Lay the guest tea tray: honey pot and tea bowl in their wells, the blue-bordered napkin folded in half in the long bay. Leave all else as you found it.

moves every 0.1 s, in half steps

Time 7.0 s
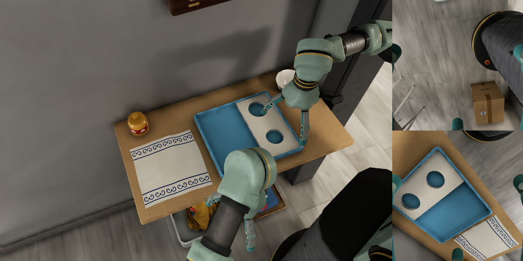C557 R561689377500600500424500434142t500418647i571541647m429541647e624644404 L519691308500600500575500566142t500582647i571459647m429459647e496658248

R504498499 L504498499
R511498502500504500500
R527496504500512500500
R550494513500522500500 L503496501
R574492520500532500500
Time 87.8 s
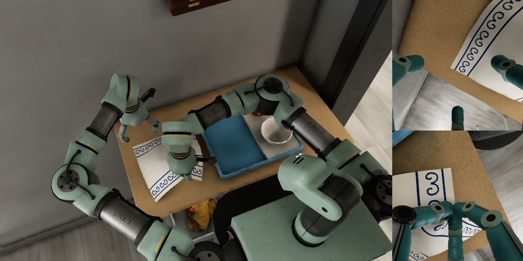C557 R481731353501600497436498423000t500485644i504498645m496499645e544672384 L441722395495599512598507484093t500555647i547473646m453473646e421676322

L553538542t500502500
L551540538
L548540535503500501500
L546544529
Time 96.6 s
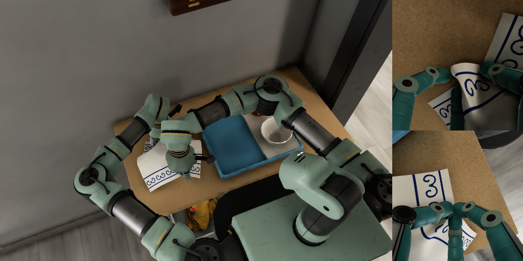C557 R480732355501600497436498423000t500485644i504498645m496499645e544672384 L458748399496599515597508479033t500538646i515491646m485491646e425692329

L504510488t500490501i496503500m504503500
L500510489i496503500m504503500
L497510488i496503500m504502500
Lt500495500i495503500m504502500
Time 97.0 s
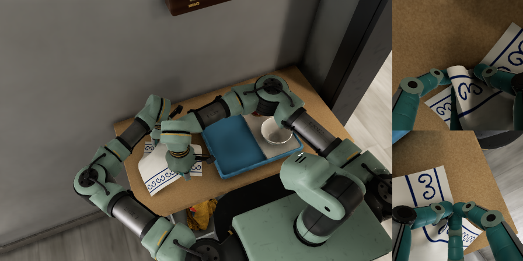C557 R480732355501600497436498423000t500485644i504498645m496499645e544672384 L459748397496599515597507479022t500532646i511494647m489494647e425693328

L498510490i495502500m504502500
Lt500495500i495503500m504503500
Li495503500m505503500
Lt500495500i495503500m505503500
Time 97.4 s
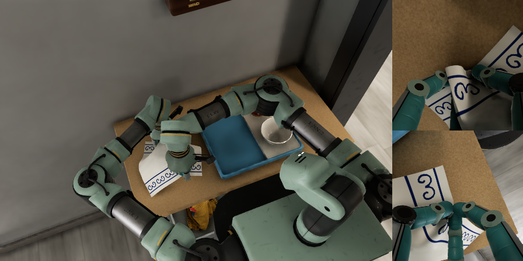C557 R480732354501600497436498423000t500485644i504498645m496499645e544672384 L459748397496599515597507479014t500529647i507497647m493496647e425693328

Li494503499m505503499
Lt500495500i494503499m506503499
Lt500495500m506503499
Lt500494500
Lm506502498
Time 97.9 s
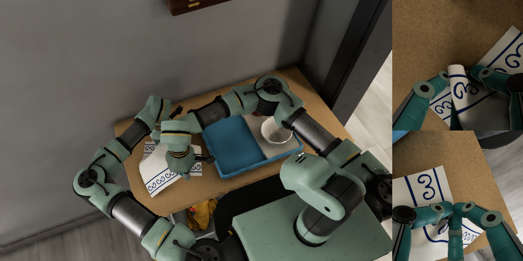C557 R480732354501600497436498423000t500485644i504498645m496499645e543672384 L459748397496599515597507479010t500527647i506499649m495498649e425693328

Lt500493499
Lt500492499
hold
Lt500492499
Lt500492499
R500498500 Lt500492499
R500500500 Lt500491499
hold
Lt500494498i493502497m506502497
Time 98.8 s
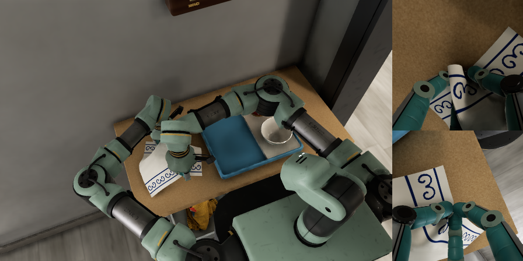C557 R480732354501600497436498423000t500485644i504498645m496499645e543673384 L460748396496599515597507478008t500523649i506499649m495499649e425693328

Lt500482492i477511485m522511485
R500498500 Lt500471484i465518470m534518470
Lt500466479i459520458m540520458
Lt500471481m539518460
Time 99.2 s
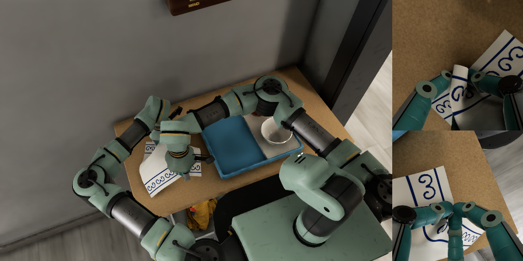C557 R479733355501600497436498423000t500485644i504498645m496499645e543673384 L459748396496599515597508478002t500517646i505502648m496502647e425693328

hold
hold
R502502499 L500504500
R503506497 L500500500
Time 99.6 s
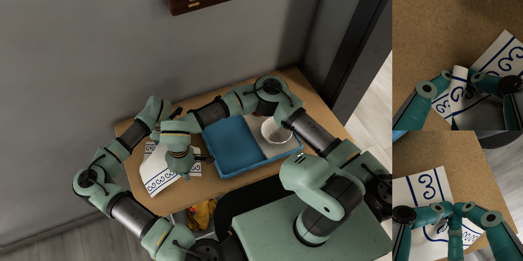C557 R479733355501600497436498423000t500485644i504498645m496499645e543673384 L459748396495599515597508478002t500517646i505502648m496502647e425693328

R504512494 L499494503
R505516492 L498488505
R506518489 L498480505
R506518489 L500476504t500473484i462517463m537517465
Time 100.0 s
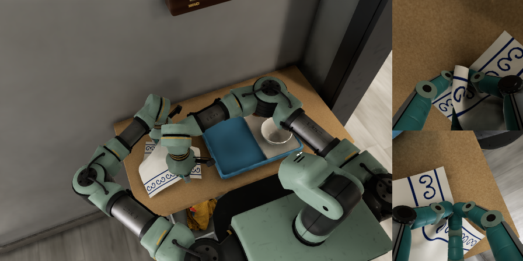C557 R480736354501600497436498423000t500485644i504498645m496499645e543674384 L458747397495599514597508478001t500516646i505502648m496502647e425692328

R506518489 L501472504t500479488i467514472m531514473
R505518490 L503474503t500485492i474510481m525510482
R505518490 L501474504t500487494i476509484m522509485
R505518490 L501476504
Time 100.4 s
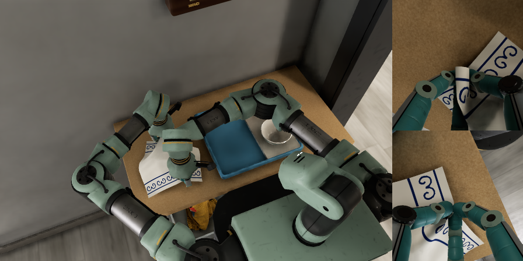C557 R480739352501600497436498423000t500485644i504498645m496499645e543677384 L458744398495599515597509478002t500517646i505502648m496502647e425689329

R506520489 L500474504
R506520489 L501476504m523509484
R506520489 L501476504
R505518490 L501476504
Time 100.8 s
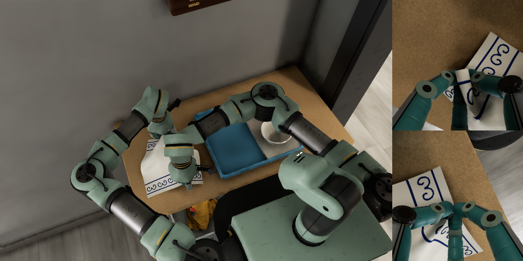C557 R481743350501600497436498423000t500485644i504498645m496499645e543679384 L458740399495599515597508478002t500517646i505502648m496502648e425687329

R505516492 L500478504
R503512492 L501482502
R504506494
L502492499
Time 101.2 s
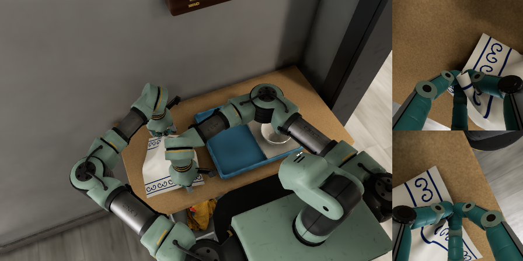C557 R481745349501600497436498423000t500485644i504498645m496499645e543681384 L457737399495599515597509478002t500517646i505502648m496502648e426685330

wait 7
R504498499
hold
hold
hold
Rt500521487i468485470m532485471
Rt500512494i483494486m517494487
Rt500501501i504506499m496506499
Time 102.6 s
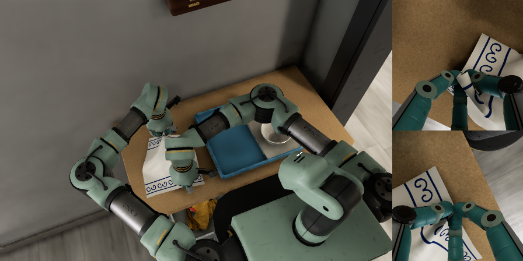C557 R481745349501600497436498423000t500485644i504498646m495499645e543681384 L457737399495599515597509478002t500517646i505502648m496502648e426685330

Rt500496503i512511501m488511502
Rt500495503i514511501m487511502
Rm489508502
Ri505503501m496503501
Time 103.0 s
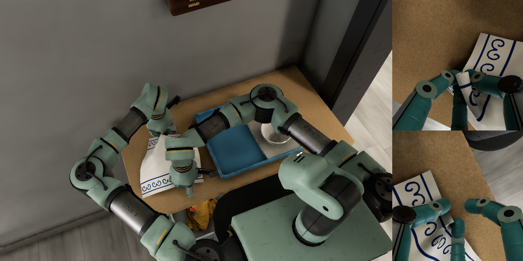C557 R481745349501600497436498423023t500481647i517510646m483510646e543681384 L457737399495599515597509478002t500516646i505502648m496502648e426685330

Ri500500501m499500500
R504496499t500492500i506504500m493503500
R504494499t500490500i508505500m491505500
R503492497t500493500i506504500m494503500
R504490494t500489500i510506500m490506500
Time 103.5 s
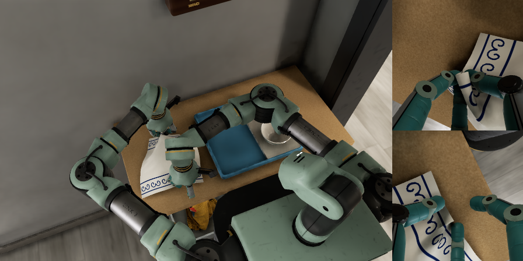C557 R481745349501600497436498423039t500472647i524514647m476514647e543681384 L457737399495599515597509478002t500516646i505502648m496502648e426685330

R505488492t500495500i505503500m495503500
R504486488t500488500i511506500m489506500
R501482487t500496500i504502500m496502500
R500480485t500489500i510506500m490506500
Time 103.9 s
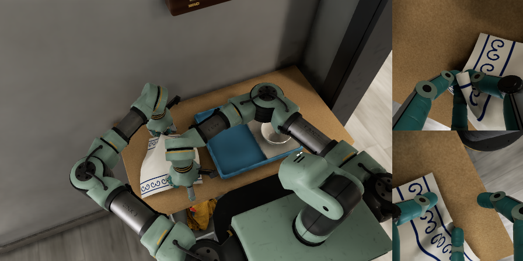C557 R482743348501600497436498423060t500462647i532519647m467519647e542680384 L457737399495599515597509478002t500516646i505502648m496502648e426685330

R497478482t500496500i505502500m496503500
R495478481t500488500i511506500m489506500
R487476477t500496500i504502500m496502500
R482476475t500489500i510506500m490506500
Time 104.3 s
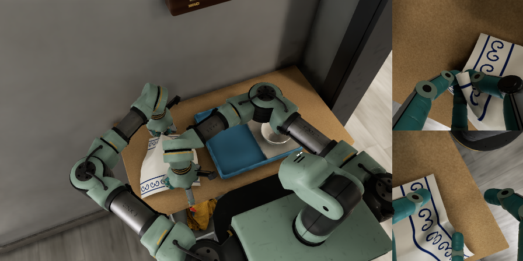C557 R480740345501600497436498423078t500452647i541523647m459523647e540678382 L457737399495599515597509478002t500516646i505502648m496502648e426685330

R481478478t500484500i514509500m486508500
Ri514508500m486508500
Rt500490499
R501496497
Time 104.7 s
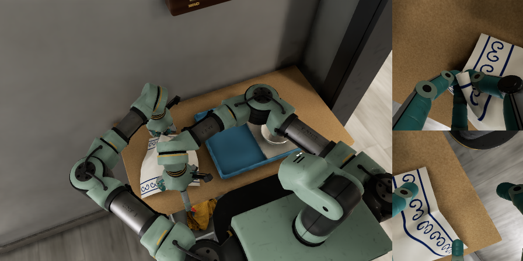C557 R478737342501600497436498423109t500437647i554531647m446531647e538676379 L457737399495599515597509478002t500516646i505502648m496502648e426685330

hold
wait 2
R496494501500504500500t500502500i499499500m501499500
R491488504500508500500t500506500i497498500m503498500
R484482508500514500500i496498500
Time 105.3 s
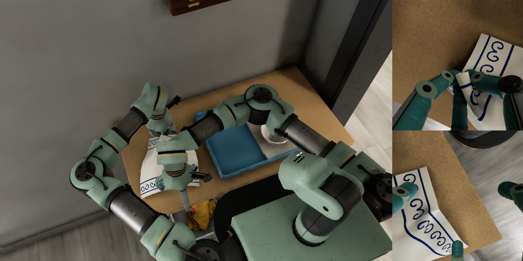C557 R477737343501600497435498424109t500438646i554531647m445531647e537676379 L457737399495599515597509478002t500516646i505502648m496502648e426685330

R480480510500518500500i496498500m504498500
R477482513500520500500i496498500m504498500
R477486513500518500500t500505500i496498500
R479492512500514500500t500501500i496498500m504498500
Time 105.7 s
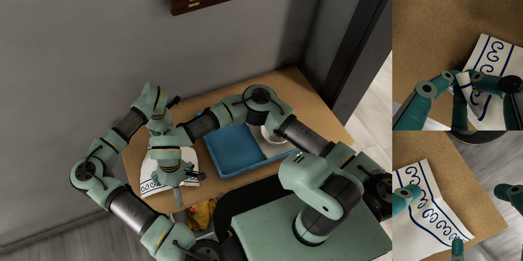C557 R473734344501600497429498430100t500442646i550529647m449529647e536674377 L457737399495599515597509478002t500516646i505502648m496502648e426685330

R481496512t500505500i496498500m504498500
R484506513t500501500i496498500m504498500
R486516514t500502500i496498500m504498500
R491524510t500502500i496498500m504498500
